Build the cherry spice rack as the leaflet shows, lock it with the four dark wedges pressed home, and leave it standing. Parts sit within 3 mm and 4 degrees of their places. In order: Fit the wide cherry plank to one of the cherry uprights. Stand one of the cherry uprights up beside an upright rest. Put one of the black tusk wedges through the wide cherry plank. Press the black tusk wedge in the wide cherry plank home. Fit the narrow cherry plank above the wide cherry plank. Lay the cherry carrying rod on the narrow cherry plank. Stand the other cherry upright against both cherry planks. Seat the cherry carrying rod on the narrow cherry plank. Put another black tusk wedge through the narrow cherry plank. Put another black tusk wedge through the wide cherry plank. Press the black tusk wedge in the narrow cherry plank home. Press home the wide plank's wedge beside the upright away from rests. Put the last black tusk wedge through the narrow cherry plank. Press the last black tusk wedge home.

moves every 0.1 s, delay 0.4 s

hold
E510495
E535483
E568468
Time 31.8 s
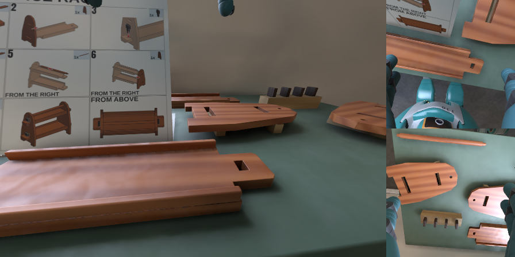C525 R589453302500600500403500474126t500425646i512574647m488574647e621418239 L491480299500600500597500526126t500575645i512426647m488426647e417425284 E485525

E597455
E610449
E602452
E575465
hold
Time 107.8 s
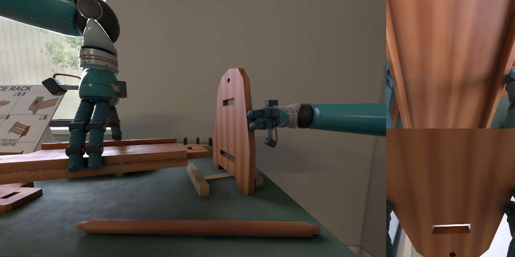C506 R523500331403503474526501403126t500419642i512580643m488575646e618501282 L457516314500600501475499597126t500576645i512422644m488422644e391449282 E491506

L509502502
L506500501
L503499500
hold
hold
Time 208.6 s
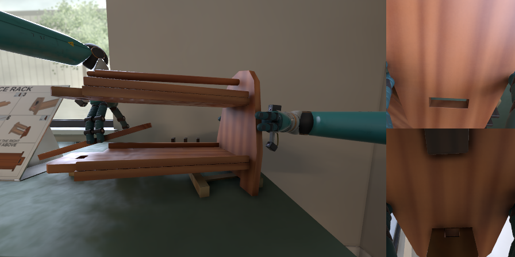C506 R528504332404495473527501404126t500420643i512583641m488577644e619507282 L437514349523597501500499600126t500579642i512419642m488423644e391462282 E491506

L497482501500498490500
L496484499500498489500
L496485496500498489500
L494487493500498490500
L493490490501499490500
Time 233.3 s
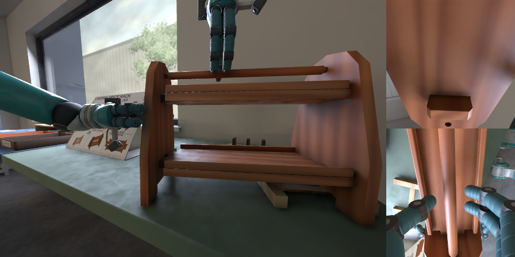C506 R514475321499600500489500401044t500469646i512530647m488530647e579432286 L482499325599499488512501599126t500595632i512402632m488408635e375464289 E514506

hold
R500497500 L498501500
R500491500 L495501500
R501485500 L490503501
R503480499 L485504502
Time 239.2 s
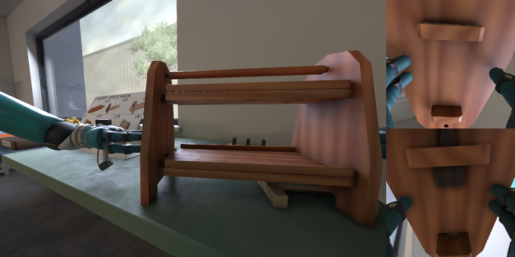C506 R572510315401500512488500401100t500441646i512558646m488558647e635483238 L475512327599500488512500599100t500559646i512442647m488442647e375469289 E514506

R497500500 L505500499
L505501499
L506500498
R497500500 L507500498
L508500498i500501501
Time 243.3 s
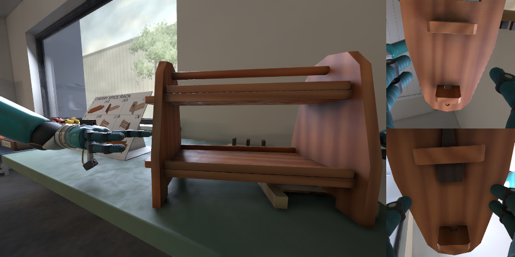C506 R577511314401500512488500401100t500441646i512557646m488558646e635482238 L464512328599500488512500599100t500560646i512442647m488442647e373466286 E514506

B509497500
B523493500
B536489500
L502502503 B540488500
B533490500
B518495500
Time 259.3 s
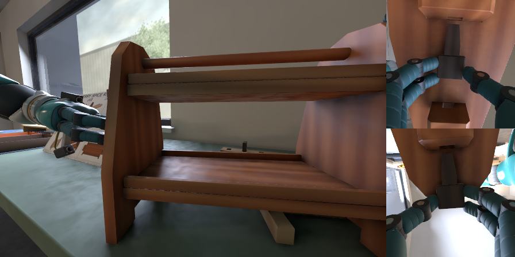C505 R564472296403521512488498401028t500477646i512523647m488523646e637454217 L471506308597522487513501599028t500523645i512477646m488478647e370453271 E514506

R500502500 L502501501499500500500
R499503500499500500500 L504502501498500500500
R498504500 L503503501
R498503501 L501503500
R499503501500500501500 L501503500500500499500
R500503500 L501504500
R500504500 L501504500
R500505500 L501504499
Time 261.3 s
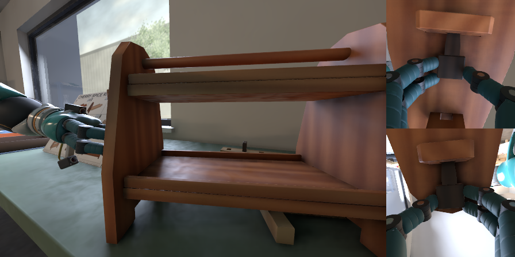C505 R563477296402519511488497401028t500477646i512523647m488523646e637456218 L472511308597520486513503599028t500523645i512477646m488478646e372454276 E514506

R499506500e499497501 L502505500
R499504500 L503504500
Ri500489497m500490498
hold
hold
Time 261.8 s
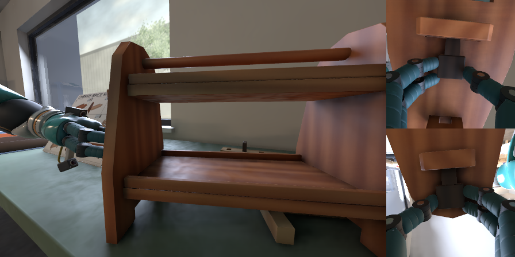C505 R563480297402518512487497401028t500477646i512523647m488523646e637456218 L472513308597520487513504599028t500523645i512478646m488478646e372454277 E514506

Rt500507498i500494498m500495499 Lt500493498i500505499m500505499
R499501500t500499500i500499500m500499500 Lt500500501i500501500m500501500
Rt500498500i500502500m500501500 Lt500501500i500498500m500499500
Rt500498500i500503500m500503500 Lt500502500i500497500m500497501
Rt500497500i500504500m500505500 Lt500503499i500496500m500495501
Rt500492500i500508500m500510501 Lt500507499i500492500m500490501
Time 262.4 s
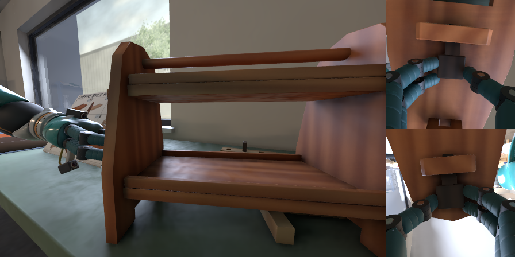C505 R563480297402518512487497401029t500477646i512523647m488523646e637456218 L472513308597520486513504599029t500524645i512477647m488478646e373455277 E514506

Rt500491499i500508500m500514501 Lt500509500i500491500m500486501
Rm500515501 Lt500507500m500484501
Rm500514501 Lm500484502
Rt500499500m500511501 Lt500501500m500486502
Ri500501500m500508501 Lm500486502
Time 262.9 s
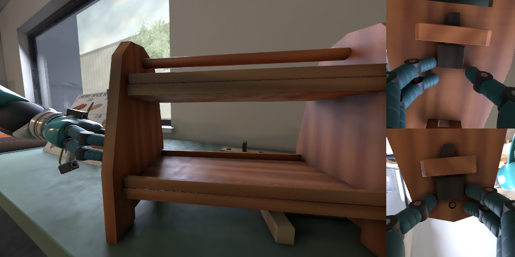C505 R563480297402519512487497401041t500470646i512529647m488527645e637456218 L472514308597521487513504599040t500530645i512471647m488476645e373455277 E514506

Lm500486502
Rm500505501 Lm500487502
Rm500504501
Rm500503501 Lm500488502
Rm500502501
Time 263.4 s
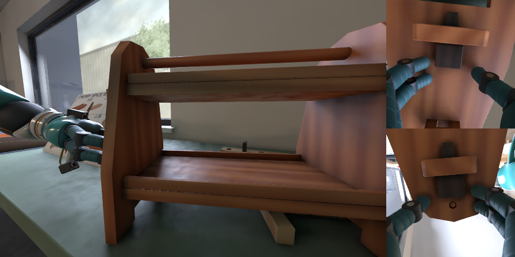C505 R563480297402519512487497401054t500465645i512534647m488539646e637456218 L472514309597521487513504599051t500535646i512466647m488467646e373454277 E514506

R500499499 L501499497500500499500
R502496500501500502500m500501501 L498496498501500497500
R504492500502500504500 L496492499501500495500m500490501
R504491500502500505500m500498500 L496492501501499494500m500501500
R502491500502500505500m500495499 L498492500501499494500m500508499
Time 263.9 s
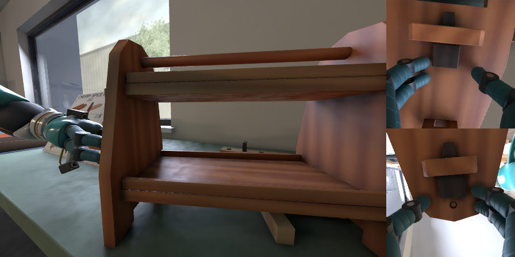C505 R563480297402519512488497401054t500465645i512534647m488539647e637456218 L472514309597521487513504599053t500535646i512466647m488465646e373455277 E514506

R500491500501500505500m500495499 L499493500501499494500m500510499
R500492500501500504500 L499494500501500495500
Rm500498500 L500497500501500497500
R500499501 L500499500
hold
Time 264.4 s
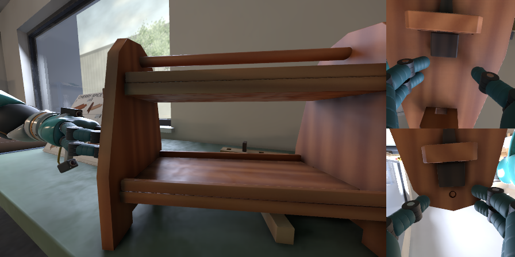C505 R565476297401511512488500401053t500465645i512534647m488537647e637456218 L471510308599511488512501599055t500535646i512466647m488460647e372455276 E514506

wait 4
L500500499
hold
hold
Rt500501500i500499500m500499500 Lt500499500i500501500m500501500
R499500500500500501500t500505500i500495500m500495500 L501500500500500499500t500495500i500505500m500505500
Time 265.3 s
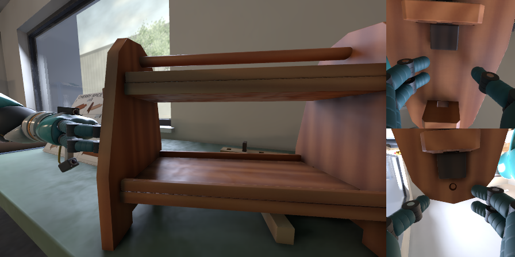C505 R565475297401508512488500401052t500465645i512534647m488534646e637456218 L470508308599508488512500599053t500535646i512466647m488465647e372455276 E514506

R498500500500500502500 L501500500499500498500
R498500500501500503500t500505500i500495500m500495500 L502500500499500497500t500495500i500505500m500506500
R498500500501500503500t500505500i500495500m500495500 L502500500500500497500t500495500i500505500m500506500
R498501500500500503500t500505500i500495500m500495500 L502501500500500497500t500495500i500505500m500506500
R498501500500500503500t500505500i500495500m500495500 L502501500499500497500t500495500i500505500m500506500
R498501500500500503500t500505500i500495500m500495500 L502501500500500497500t500495500i500505500m500506500
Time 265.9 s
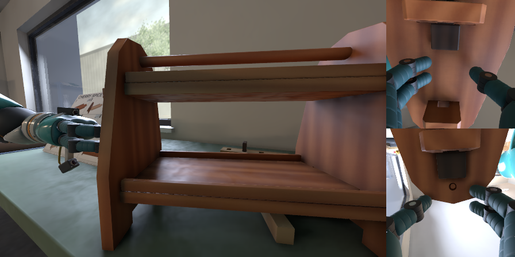C505 R564475297401506512488500401044t500469645i512530647m488530647e637456218 L471509308599506488512500599045t500531646i512470647m488469647e373455278 E514506

R499500500500500502500t500505500i500495500m500495500 L501500499500500498500t500495500i500505500m500506500
R499500500t500505500i500495500m500495500 L501500499t500495500i500505500m500506500
Rt500505500i500495500m500495500 Lt500495500i500505500m500506500
Rt500505500i500495500m500495500 Lt500495500i500505500m500506500
Rt500505500i500495500m500495500 Lt500495500i500505500m500506500
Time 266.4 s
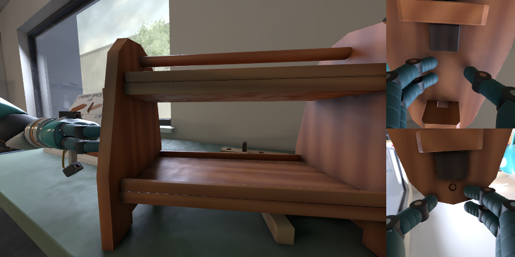C505 R563475297401501512488500401028t500477645i512522647m488523647e638457219 L472509308599500488512500599028t500523646i512478647m488479647e374456280 E514506

Rt500505500i500495500m500495500 Lt500495500i500505500m500506500
Rt500505500i500495500m500495500 Lt500495500i500505500m500506500
Rt500505500i500495500m500495500 Lt500495500i500505500m500506500
Rt500505500i500494500m500495500 Lt500495500i500505500m500506500
Rt500505500i500494500m500495500 Lt500495500i500506500m500506500
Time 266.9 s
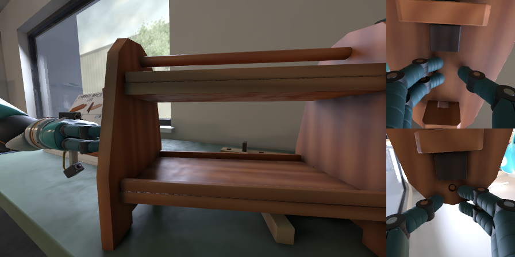C505 R563475297401501512488500401014t500484645i512515647m488515647e638457219 L472509308599500488512500599013t500516646i512485647m488487647e374456281 E514506

Rt500505500i500494500m500495500 Lt500495500i500506500
R500501500t500505500i500495500m500495500 L500501500t500496500i500506500m500502499
R500503500t500501499i500498499m500499499 L500503500t500496498i500503498m500504498
R500505500t500505498i500495498m500495498 L500505500t500492496i500506497m500506497
R500505500t500510495i500491496m500492496 L499505500t500489495i500508496m500509496
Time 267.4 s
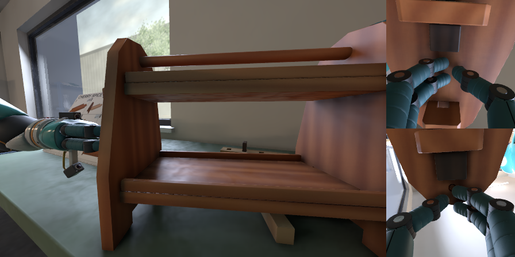C505 R563475297401501512488500401001t500491645i512508647m488509647e638457219 L472509308599500488512500599000t500509646i512491647m488495647e374456281 E514506

R500505500t500512494i500490495m500490496 L499504500t500488494i500508496m500509495
R500505500t500511495i500491496 L500504500m500509496
R500504500 L500504500t500490495
R500503500m500493497 Li500507497
R500503500500500500500
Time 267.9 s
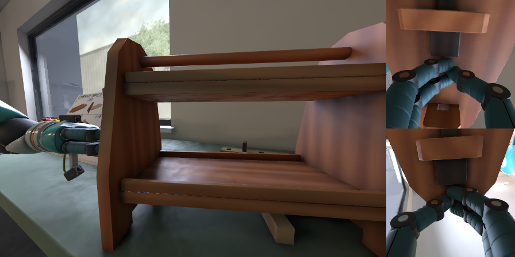C505 R563476297401501512488500401000t500496644i512503646m488504645e638458219 L472510308599500488512500599000t500504644i512497645m488497646e374457282 E514506

L500502501
hold
hold
L501503500
R500503500 L501504500
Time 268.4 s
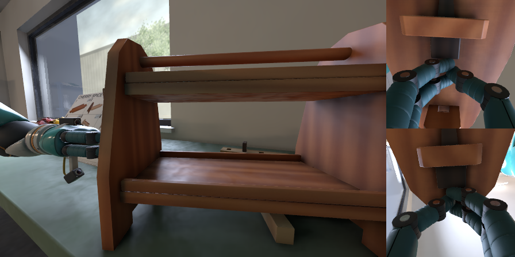C505 R563478297401500512488500401000t500497644i512503646m488503645e638458220 L472511308599500488512500599000t500503644i512497645m488498646e375457283 E514506

R500505500 L501505500
R500506500 L501506501
R500507501 L501507501
R500509501 L501509501
hold
R501510501 L500510502
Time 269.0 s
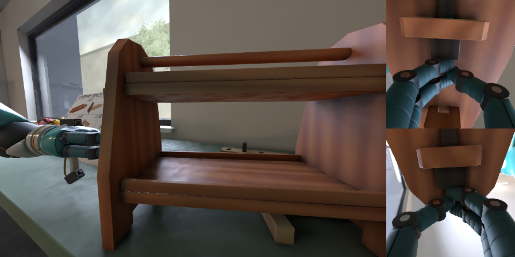C505 R563478297401500512488500401000t500497644i512502645m488503645e638459220 L472512308599499488512500599000t500503644i512497645m488498646e375457283 E514506

R501511501
hold
hold
R500512501 L501511502
L500512502
R501513501 L500513502
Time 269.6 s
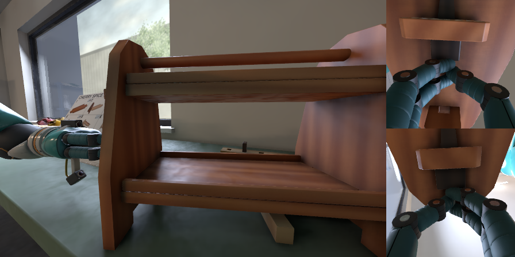C505 R563478297401499512488501401000t500497644i512502645m488503645e638459220 L472512308599498487513500599000t500503644i512497645m488498646e375458284 E514506

R501514502 L500514502
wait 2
R501509501 L500509503
R501503501 L499503503
R501499501 L499499502
R502495501 L499496501
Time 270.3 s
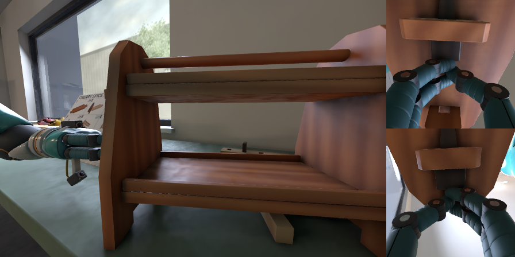C505 R563478297401499512488501401000t500497644i512502645m488503645e638459221 L472512308599497487513499599000t500503644i512498645m488498646e376458285 E514506

R505495500 L496495501
R508496500 L493496501
R508500500 L493500501
R506502499 L496502500
R503503500 L498502500
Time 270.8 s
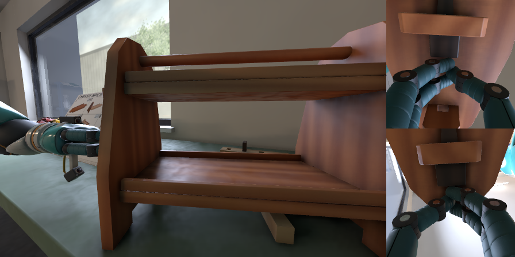C505 R564476297401500512488500401000t500497644i512502646m488503645e638458219 L471510308599500488512500599000t500503644i512497645m488498646e374456281 E514506

hold
L500501500
R500500500
Rt500509495 Lt500491495m500508496
R500502500t500500498i500501499m500501499 L500502499t500500498i500498499m500499498
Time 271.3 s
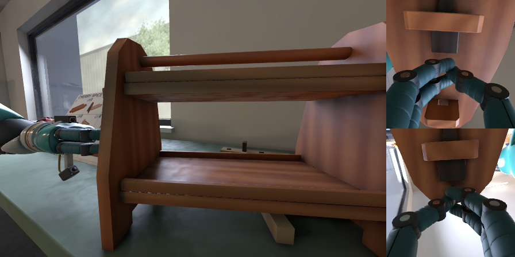C505 R566477297401500512488500401000t500497644i512502646m488503645e638458218 L469510308599500488512500599000t500503644i512497645m488498646e373456280 E514506

R500505499t500484501i500515501m500516501 L500504499t500516501i500484501m500486500
R501507499500499499500t500477502i500521501m500525502 L499506498500500501500t500523502i500475502m500479501
R501507499500499498500t500474502i500525501m500523502 L499508497500500502500t500526502i500477501m500475501
R500507499i500518500m500516500 L499508497500499502500i500484501m500482501
R499507499499500499500 L499508498500499502500i500492500
R500507500499500498500 L499507498
R500507500500499498500 L499507498500500502500
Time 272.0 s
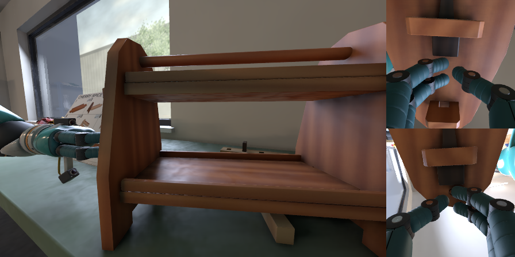C505 R567479296401501511489500401021t500480645i512517646m488520647e638458219 L469512308599501488512500599021t500520645i512480647m488483646e374457281 E514506

R501506500 L499506498
R501505499500500499500 L499505498
hold
L500501500
hold
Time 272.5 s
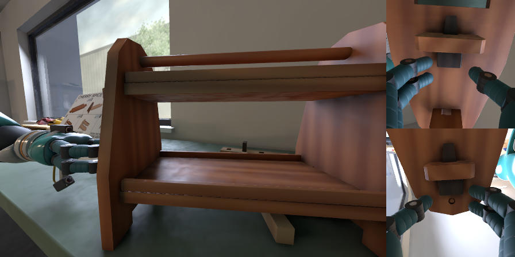C505 R566482296401504510490500401046t500468646i512531646m488531646e638459219 L469516307599504489511500599046t500532645i512469647m488470647e374457281 E514506

hold
R498500501 L502500500500500501500
R495500501 L504499500
R494501501500500499500 L506499500501499501500
R494501501 L507500500501499502500
R494500500500500499500 L506500501
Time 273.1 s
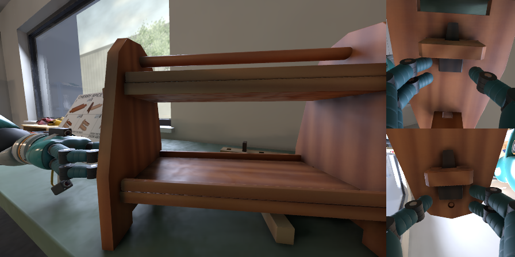C505 R567483296401505511489500401046t500468646i512531646m488531646e638459219 L468517306599505489511500599046t500532645i512469647m488470647e374457282 E514506

R495500500 L505500500
R497500500500500499500
hold
Lm500499500
hold
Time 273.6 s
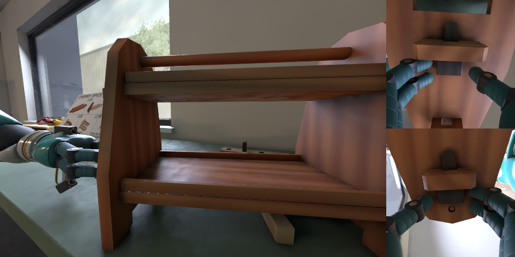C505 R563483296401506511489500401046t500468646i512531646m488531646e638459220 L472517306599507490510499599046t500532645i512469647m488470647e374457282 E514506

Rt500504500i500496500m500496500 Lt500496500i500505500m500504500
Rt500505500 Lt500495500m500505500
Rt500505500i500495500m500496500 Lt500495500i500505500
Rt500505500i500496500m500496500 Lt500495500i500505500m500505500
Rt500505500i500496500m500496500 Lt500495500i500505500m500505500
Rt500505500i500496500m500496500 Lt500495500i500501500m500505500
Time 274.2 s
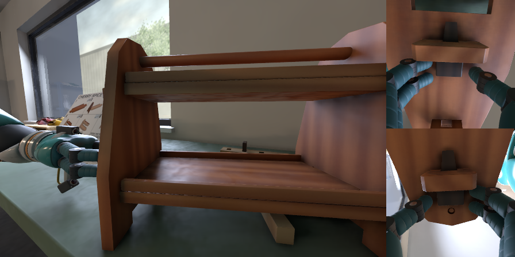C505 R563483296401507511489500401043t500470646i512529646m488530646e638459220 L472517306599507490510499599042t500530645i512471647m488471647e374457282 E514506

Rt500501500i500496500m500496500 Lt500495500m500505500
Ri500501500m500496500 Lt500498499i500504499m500502499
Ri500501500m500496500 Lt500493498i500508498m500506498
Rt500504499i500498500m500499500 Lt500489496i500512497m500509497
Rt500510497i500493499m500496499 Lt500488495m500510497
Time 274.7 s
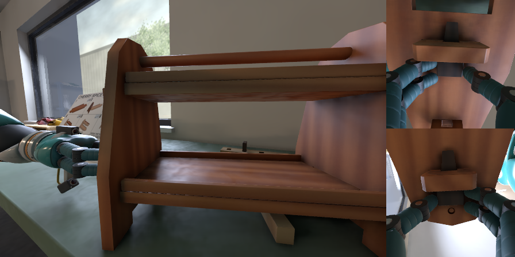C505 R563483296401507511489500401031t500476646i512524646m488524646e638459220 L472517306599507490510500599031t500524646i512475647m488476647e374457282 E514506

Rt500512496i500492498m500495498 Lt500487496i500512497
Rt500510497m500494498 Lt500488496
Rt500510497i500492498m500494498
Rt500511497m500493498
Rt500512496i500491497m500492498
Rt500514496i500490497
Rm500491497
R500499500 L500499501
R500498500 L500498501
R500498500
R500497500 L500497500500500500500
Ri500489497m500494499
hold
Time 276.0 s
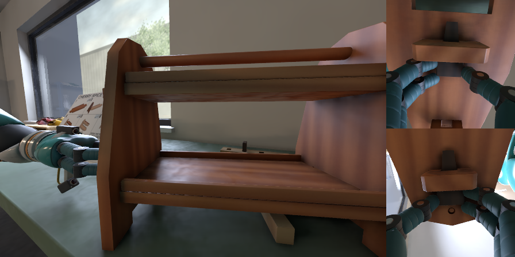C505 R563483296401507511489500401027t500477645i512523646m488521646e638459220 L472517306599507490510500599028t500522645i512476647m488478646e374457282 E514506

Ri500486496m500499500 Li500514496m500502500
hold
Rt500509497i500489497 Lt500491497i500511497m500499501
R500500500t500503499i500496499 L499500500t500497499i500504499m500500499
R501501500t500499500i500501500m500501500 Lt500501500i500499500m500500499
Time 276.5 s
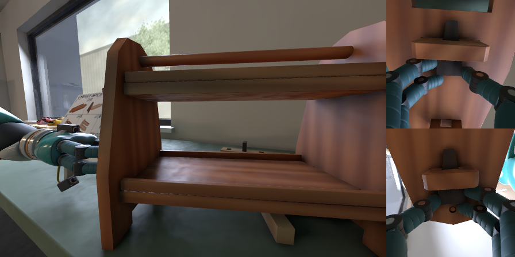C505 R563483296401507510490500401024t500479645i512525647m488516645e638459220 L472517306599508490510500599025t500521645i512475647m488484645e374457282 E514506

Rt500498500i500502500m500502500 L499501499t500502500i500498500m500498500
Rt500497500i500503500m500504500 Lt500503500i500497500m500496500
Rt500496500i500504500m500505500 Lt500504500i500496500m500495501
Rt500489500i500509500m500516501 Lt500510500i500492500m500485502
Rt500491500i500505500m500518502 Li500495499m500482502
R500501500 Lm500483501
R500501500m500504501 Lm500494500
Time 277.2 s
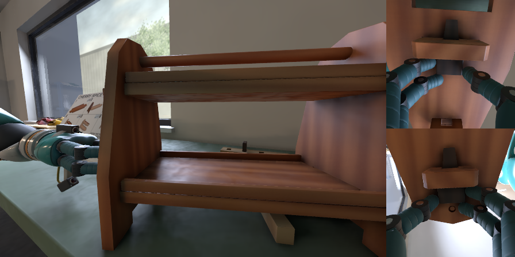C505 R563483296401507511489500401031t500475646i512528647m488519645e638459220 L472517306599507490510500599031t500525645i512472647m488482644e374457282 E514506

R500501500 Lm500501500
R500501500m500498500
hold
hold
hold
